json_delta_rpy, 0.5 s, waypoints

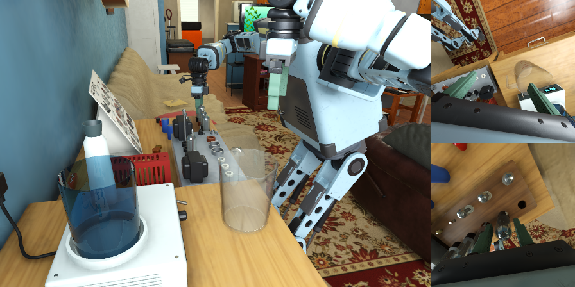R 339 -389 76, 0 0 -100, -42 -91 0, 44. L 327 364 332, 0 0 -100, 57 82 0, 110. Base. Camera 625 936 496, -25 -88 -40, -96 26 1

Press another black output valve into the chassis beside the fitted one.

{"right": {"position": {"x": -0.1, "y": 0.1, "z": -9.4}, "rotation": {"roll": 0.0, "pitch": -0.1, "yaw": 0.1}, "grip": 0.23}, "left": {"position": {"x": -0.6, "y": -0.3, "z": -0.3}}}
